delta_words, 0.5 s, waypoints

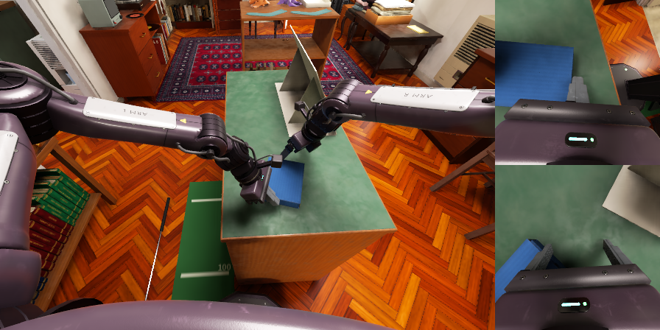R 161 517 489, -21 93 31, 82 0 57, 99. L 73 514 282, 55 82 -15, -26 0 -97, 0. Base. Camera 550, -1 78 63, 100 1 0

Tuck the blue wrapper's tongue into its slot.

R up 1 near 1 tipaway 0 close 1 L left 1 up 1 tipaway 0 open 1 B500500500
